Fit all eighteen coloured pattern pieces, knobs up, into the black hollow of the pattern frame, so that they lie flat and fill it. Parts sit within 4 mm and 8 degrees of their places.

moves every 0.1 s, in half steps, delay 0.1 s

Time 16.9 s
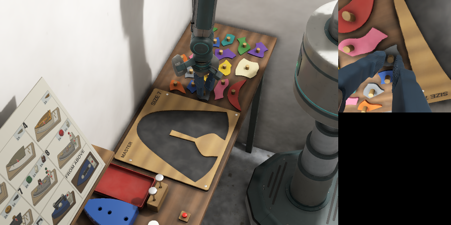C551 R518832535500600500415500447021e536673533

R503506500
R503506500
R503504500
R501502501
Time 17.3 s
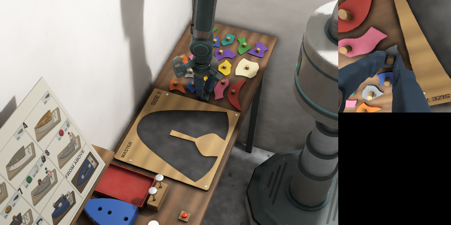C551 R518834535500600500415500447021e535675533

R501500501
R503500500
R503500500
hold
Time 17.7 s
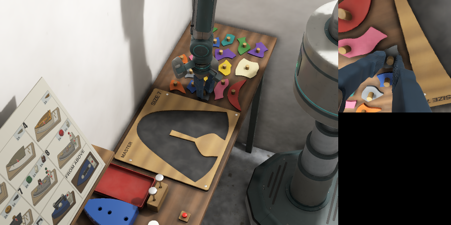C551 R518834535500600500415500447021e535676533

R503498503
hold
R504500501
R503500500
R503498500
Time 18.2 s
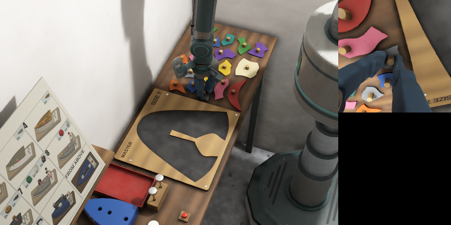C551 R518835536500600500415500447021e535676533

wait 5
R501498501500500500489
hold
hold
R503498500
hold
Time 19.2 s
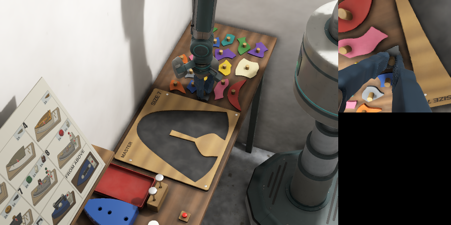C551 R518834536500600500415500447013e535676533

hold
R503488500500500500496
R503476500
R503466500
